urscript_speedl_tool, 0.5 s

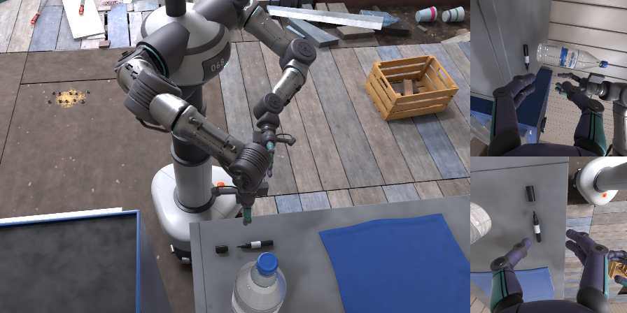R 54 753 397, 0 100 0, -14 0 99, 40, tips 0 -26 96, 8 25 96, -8 25 97. L 115 774 519, -3 17 -98, 5 -98 -17, 31, tips 0 21 96, 8 -21 97, -8 -21 97. Camera 872, 4 81 58, 100 -5 0

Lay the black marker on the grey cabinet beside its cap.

halt
